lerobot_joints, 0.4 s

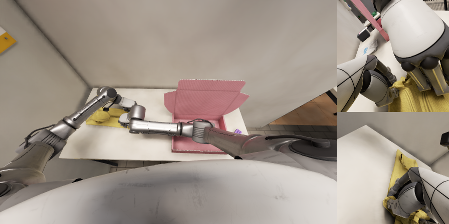R joints 34 2 -69 87 22 -58 15, 463 219 17, 1 1 -100, 40 92 1, 1, tips 18 46 132, 24 63 134, 6 64 133, -11 61 131. L joints 31 40 -43 91 83 -69 -62, 564 191 19, 0 0 -100, 11 99 0, 2, tips 18 -44 132, 24 -61 135, 6 -62 135, -11 -57 131. Torso joints 841. Base. Camera 122 -7 724, 51 -7 -86, -13 -99 0
{"right_j1.pos": 33.7, "right_j2.pos": 1.6, "right_j3.pos": -69.4, "right_j4.pos": 86.9, "right_j5.pos": 22.1, "right_j6.pos": -57.8, "right_j7.pos": 15.2, "right_grip.pos": 1, "right_thumb_x.pos": 18.0, "right_thumb_y.pos": 46.1, "right_thumb_z.pos": 131.7, "right_index_x.pos": 24.0, "right_index_y.pos": 62.5, "right_index_z.pos": 134.5, "right_middle_x.pos": 5.9, "right_middle_y.pos": 63.8, "right_middle_z.pos": 133.4, "right_ring_x.pos": -11.0, "right_ring_y.pos": 61.1, "right_ring_z.pos": 131.5, "left_j1.pos": 31.3, "left_j2.pos": 40.4, "left_j3.pos": -42.7, "left_j4.pos": 91.0, "left_j5.pos": 82.9, "left_j6.pos": -68.6, "left_j7.pos": -62.2, "left_grip.pos": 2, "left_thumb_x.pos": 17.6, "left_thumb_y.pos": -43.6, "left_thumb_z.pos": 132.1, "left_index_x.pos": 24.4, "left_index_y.pos": -61.0, "left_index_z.pos": 134.6, "left_middle_x.pos": 6.4, "left_middle_y.pos": -61.8, "left_middle_z.pos": 134.8, "left_ring_x.pos": -11.3, "left_ring_y.pos": -57.2, "left_ring_z.pos": 131.3, "t1.pos": 841.4, "forward.pos": 0.0, "left.pos": 0.0, "turn_left.pos": 0.0}

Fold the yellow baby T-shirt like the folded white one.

{"right_j1.pos": 34.6, "right_j2.pos": 2.2, "right_j3.pos": -68.5, "right_j4.pos": 90.8, "right_j5.pos": 22.7, "right_j6.pos": -61.4, "right_j7.pos": 16.0, "right_grip.pos": 0, "right_thumb_x.pos": 20.0, "right_thumb_y.pos": 67.8, "right_thumb_z.pos": 121.5, "right_index_x.pos": 22.0, "right_index_y.pos": 47.3, "right_index_z.pos": 128.4, "right_middle_x.pos": 5.6, "right_middle_y.pos": 58.2, "right_middle_z.pos": 131.2, "right_ring_x.pos": -11.0, "right_ring_y.pos": 60.7, "right_ring_z.pos": 131.2, "left_j1.pos": 32.3, "left_j2.pos": 41.7, "left_j3.pos": -41.9, "left_j4.pos": 93.6, "left_j5.pos": 83.5, "left_j6.pos": -70.1, "left_j7.pos": -59.9, "left_grip.pos": 0, "left_thumb_x.pos": 19.6, "left_thumb_y.pos": -66.8, "left_thumb_z.pos": 121.0, "left_index_x.pos": 22.1, "left_index_y.pos": -45.3, "left_index_z.pos": 128.2, "left_middle_x.pos": 6.0, "left_middle_y.pos": -53.4, "left_middle_z.pos": 131.1, "left_ring_x.pos": -11.3, "left_ring_y.pos": -56.5, "left_ring_z.pos": 131.3, "t1.pos": 841.6, "forward.pos": 0.0, "left.pos": 0.0, "turn_left.pos": 0.0}
